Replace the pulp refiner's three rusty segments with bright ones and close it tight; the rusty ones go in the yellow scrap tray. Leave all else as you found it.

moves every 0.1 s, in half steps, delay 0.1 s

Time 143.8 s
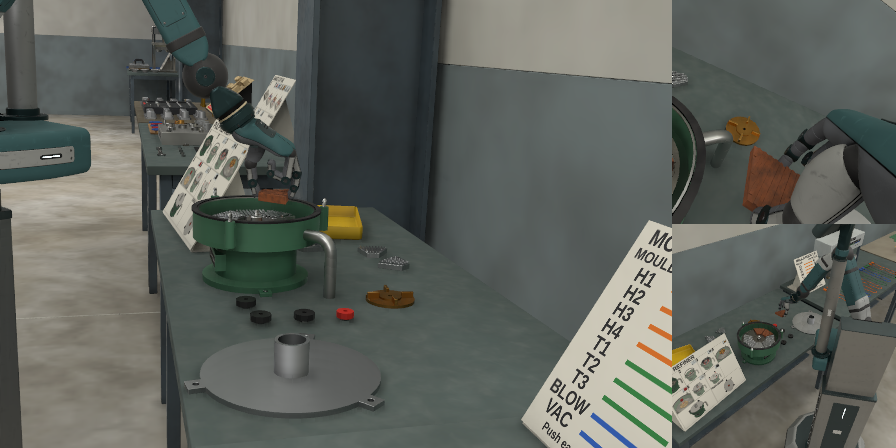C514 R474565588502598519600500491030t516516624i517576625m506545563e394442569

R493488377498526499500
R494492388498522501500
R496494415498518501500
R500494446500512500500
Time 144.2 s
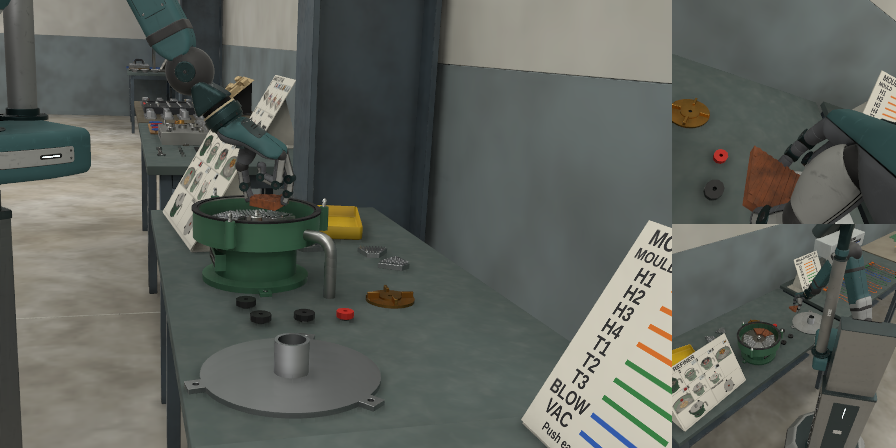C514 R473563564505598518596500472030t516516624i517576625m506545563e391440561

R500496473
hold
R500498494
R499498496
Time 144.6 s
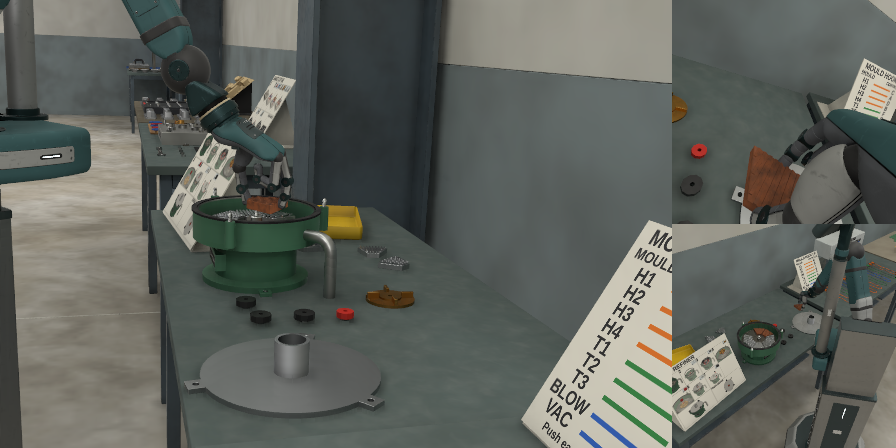C514 R473562557506598517594500467030t516516624i517576625m506545563e390440559

R499498498500500500500
hold
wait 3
B499500502
B497500510
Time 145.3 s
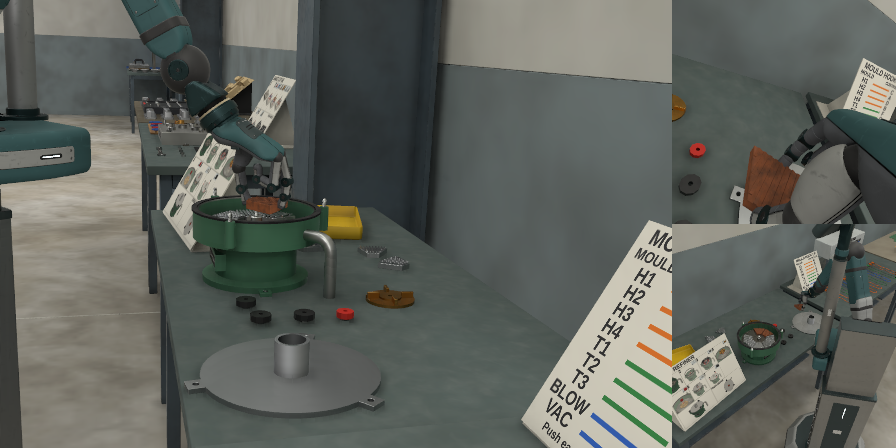C514 R473562556506598517594500467030t516516624i517576625m506545563e390440558

R498498501 B493500522
B489500535
B485499546
R499498502 B482499557
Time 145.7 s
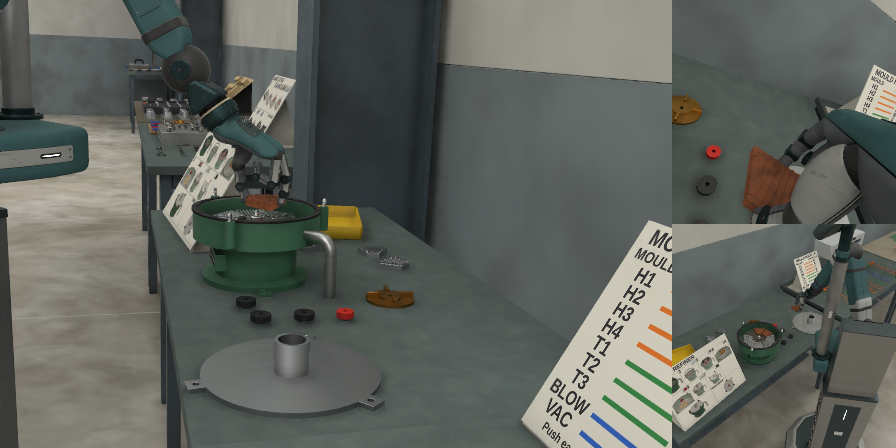C514 R471562565505598518596500472030t516516624i517576625m506545563e389440563

R499498502 B479499565
B477498572
R497496501 B475498577
B473498580
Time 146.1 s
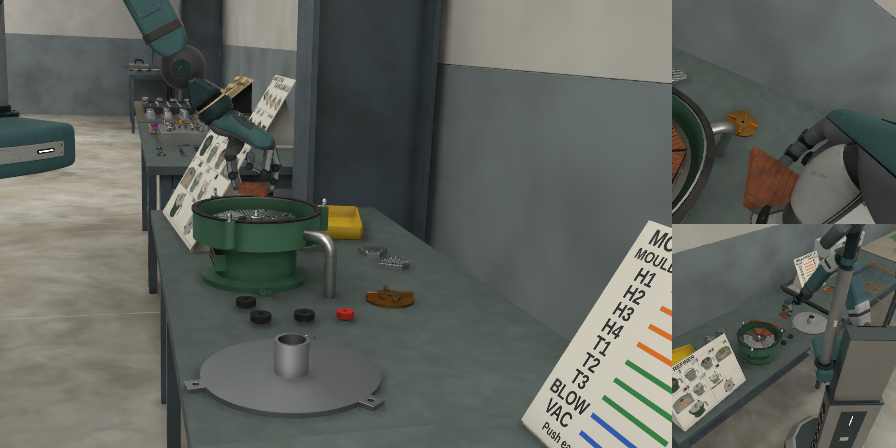C514 R464562595502598518600500490030t516516624i517576625m506545563e383440577

B473498580
R500498500 B473498582
B475498579
B475498575
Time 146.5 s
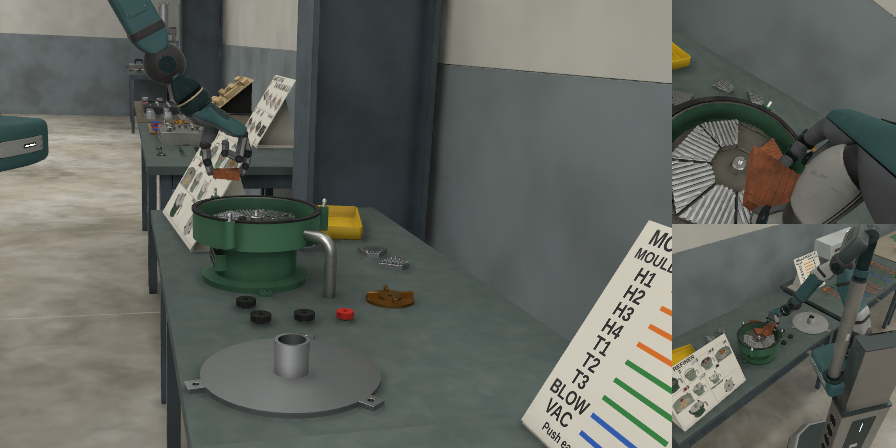C514 R445562630497598518599500514030t516516624i517576625m506545563e371439594

B478498568
B480499560
B483499551
R502498499 B486499542
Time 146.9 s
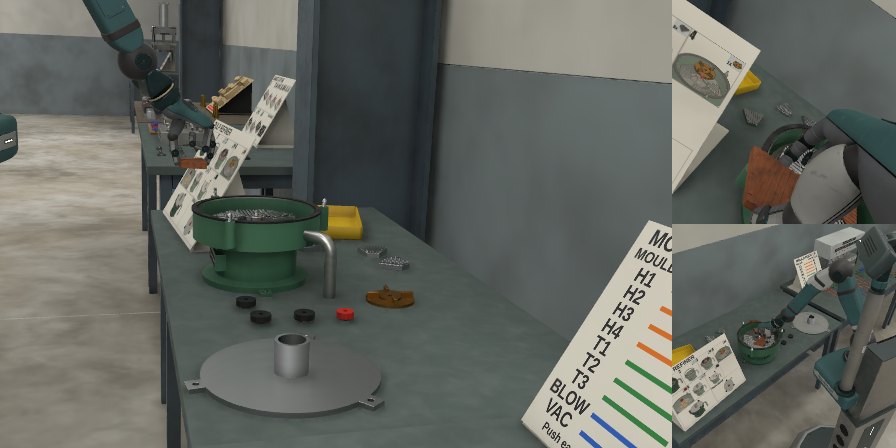C514 R424562656494598517594500533030t516516624i517576625m506545563e358440606

R499498498 B490499531
B494500518
R503500498 B499500508
B506500509
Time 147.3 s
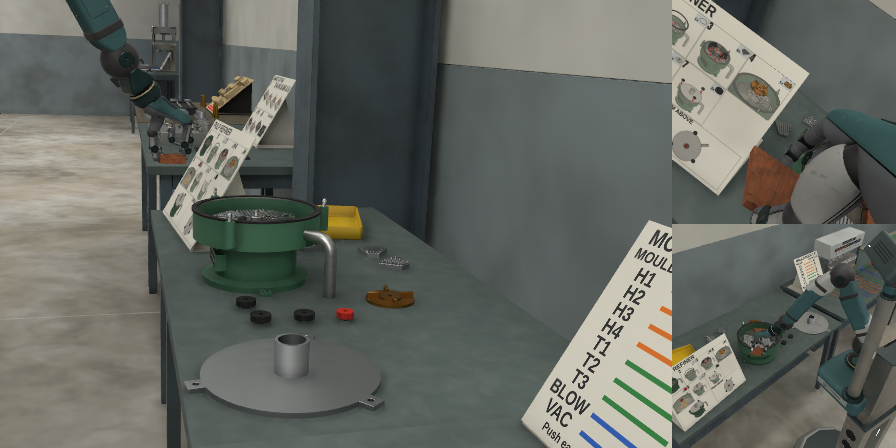C514 R412562666492598517591500542030t516516624i517576625m506545563e351439610

R502498499 B516500520
B526500535
R501500502 B535501548
B543502559
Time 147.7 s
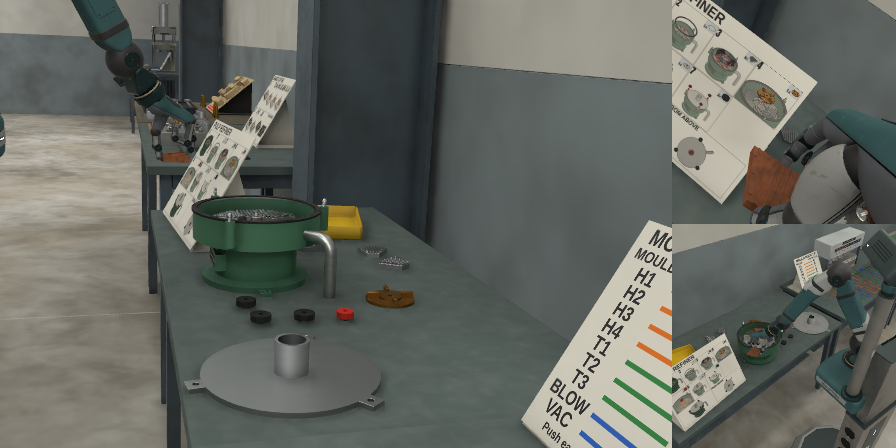C514 R413562672492598516589500546030t516516624i517576625m506545563e355439613

R499498503 B550503568
B556504574
B560504579
B562504580
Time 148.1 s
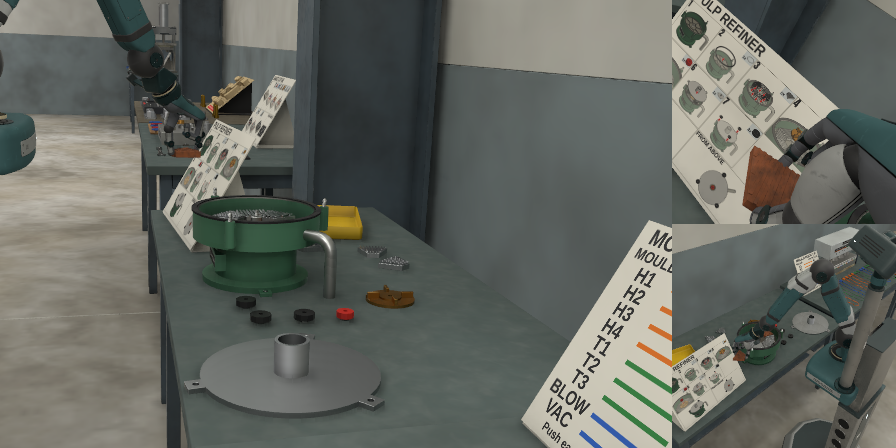C514 R415562694489598514578500562030t516516624i517576625m506545563e369440625

R498500502 B561505580
R496498501 B559505580
B556504574
B551504565
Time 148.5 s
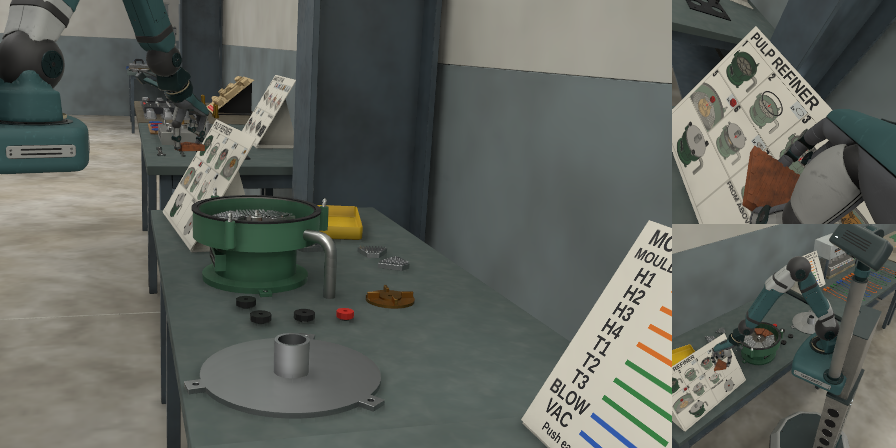C514 R411562721485598511562500579030t516516624i517576625m506545563e382440643

R500498498 B544503558
B537502548
R500498498 B527502534
B518501522
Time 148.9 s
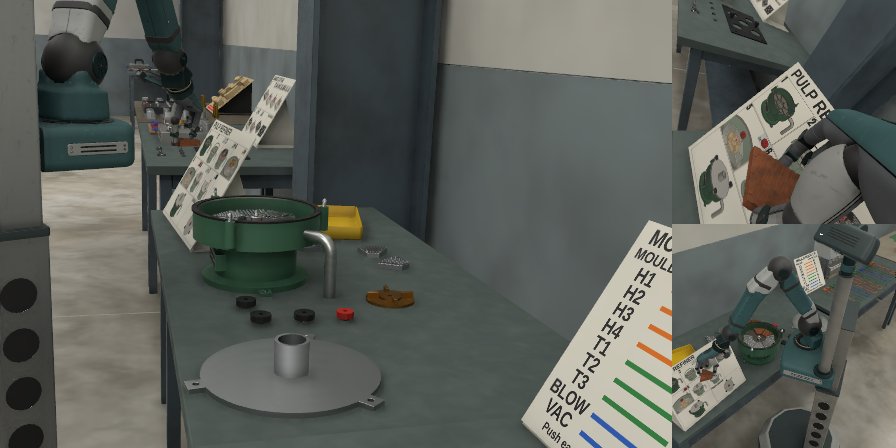C514 R404562740484598509548500588030t516516624i517576625m506545563e389440659

hold
R500496498
hold
hold
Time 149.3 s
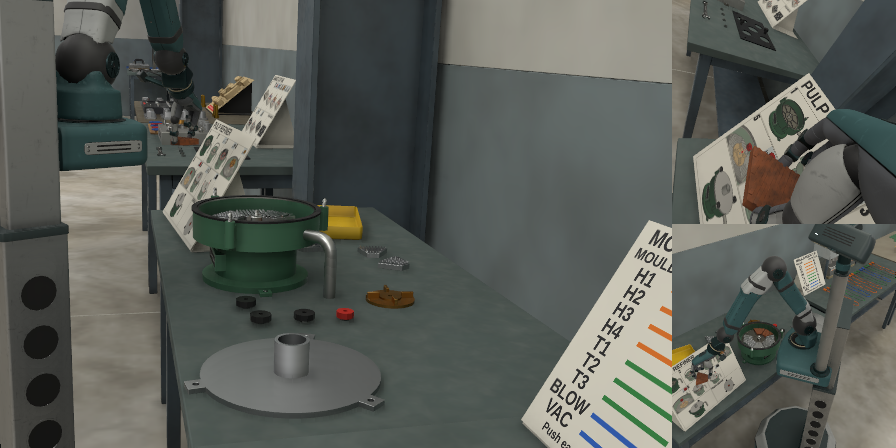C514 R403562744484598508544500590030t516516624i517576625m506545563e391440662

hold
E499500
E488500
E467500
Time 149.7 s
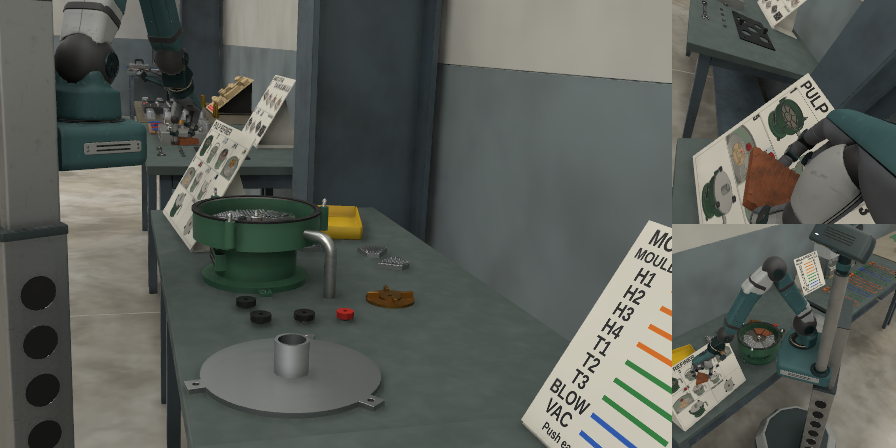C514 R403562744484598508544500590030t516516624i517576625m506545563e391440662

E438500
E408500
E380500
E357500
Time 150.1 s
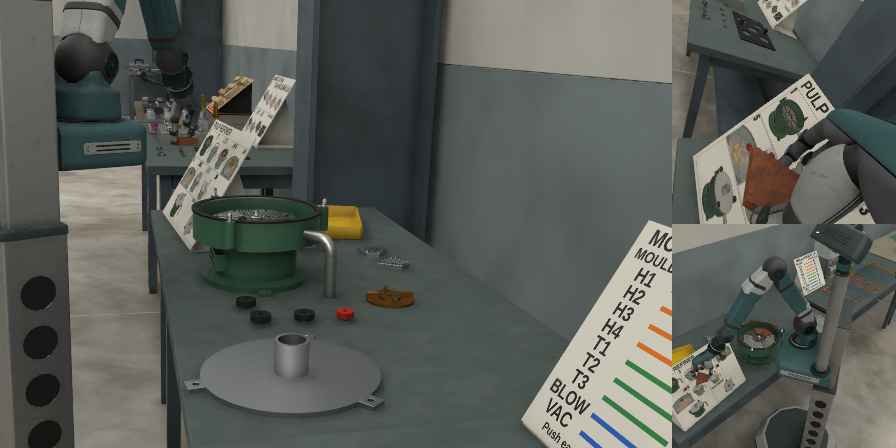C514 R403562744484598508544500590030t516516624i517576625m506545563e391440662

E340500
R502498499 E330500
E326500
E330500
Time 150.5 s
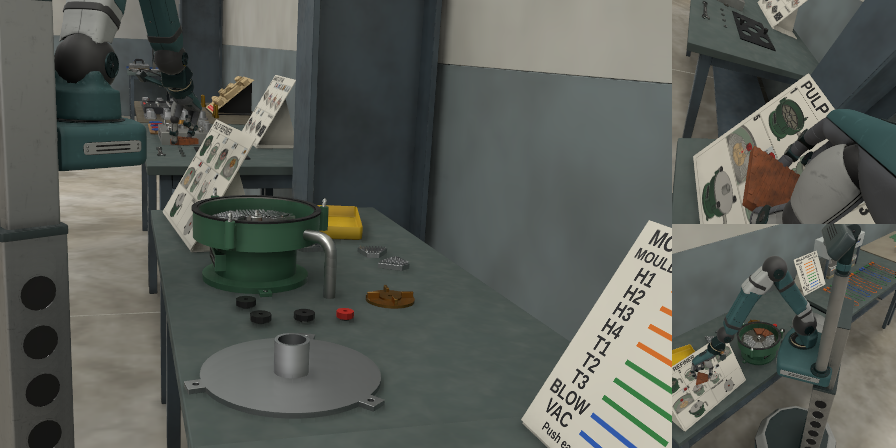C514 R403562744484598508544500590030t516516624i517576625m506545563e391440662

E341500
E358500
E381500
E409500
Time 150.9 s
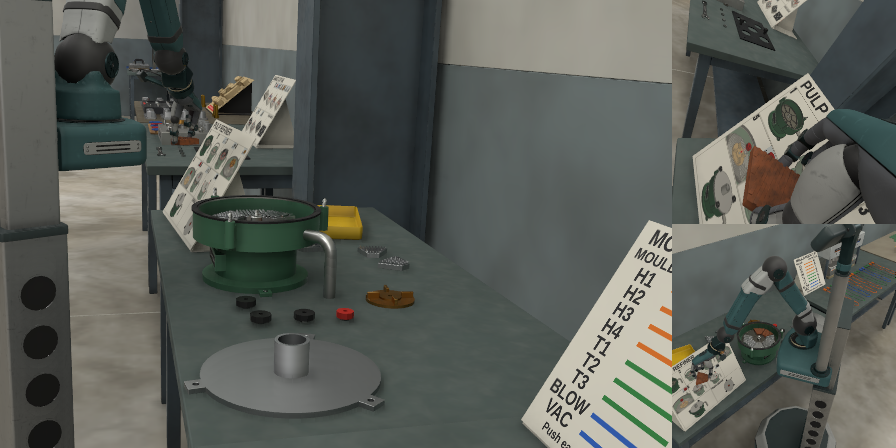C514 R403562744484598508544500590030t516516624i517576625m506545563e391440662

E441500
hold
hold
hold
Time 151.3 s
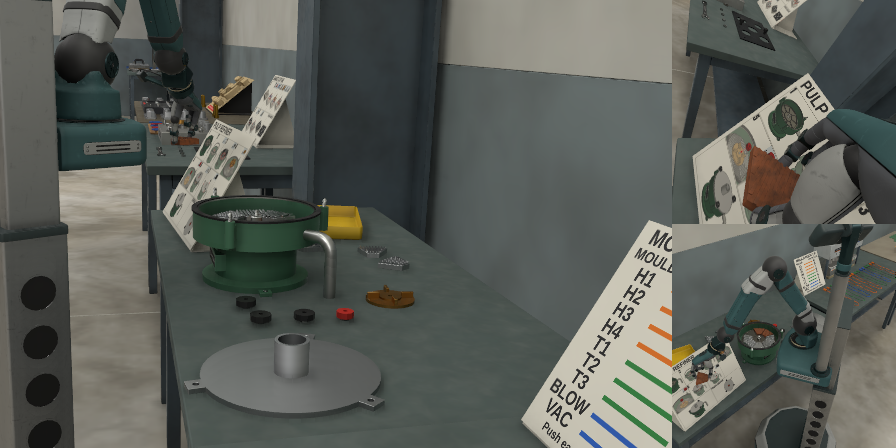C514 R403562744484598508544500590030t516516624i517576625m506545563e391440662

hold
hold
Rt505533491
hold
R500488498
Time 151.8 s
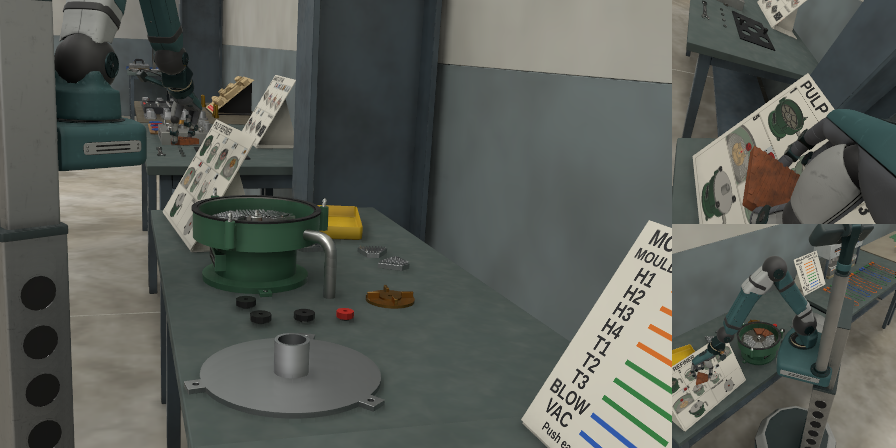C514 R403562744484598508544500590030t517516624i517576625m506545563e391440662

R500474498
R504448500
R510418499500502500500t501534491
R526400501500506500500
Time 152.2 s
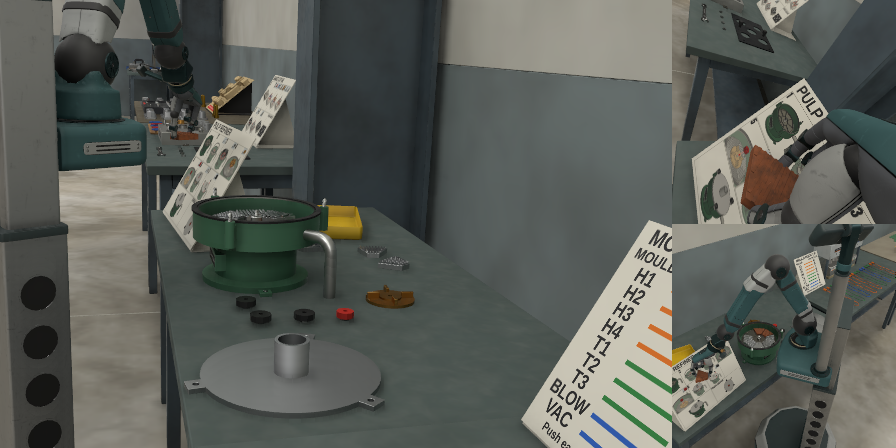C514 R403557744484598508544500590030t519516625i517576625m506545563e390437658

R550394500500510500500
R581420501500516500500
R611460499500522500500
R625496499498524500500
